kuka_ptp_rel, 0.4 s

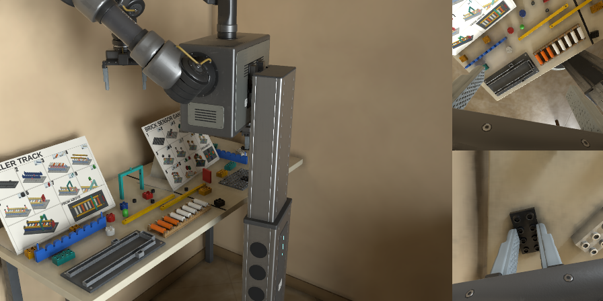R joints 38 73 -107 47 -24 26 75, 226 -779 19, 0 0 -100, -15 99 0, 25. L joints 133 17 -99 127 -67 35 -37, 371 99 511, 0 0 -100, -87 -49 0, 110. Torso joints 905. Base. Camera -477 1355 855, 34 -87 -36, -93 -37 2

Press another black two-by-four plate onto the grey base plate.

R: PTP_REL {A1 7.95, A2 8.81, A3 2.01, A4 16.01, A5 -8.44, A6 -9.19, A7 -1.33}
R: GRIP(0.0)
L: PTP_REL {A1 0.01, A2 0.13, A3 0.01, A4 0.13, A5 0.01, A6 -0.02, A7 0.02}
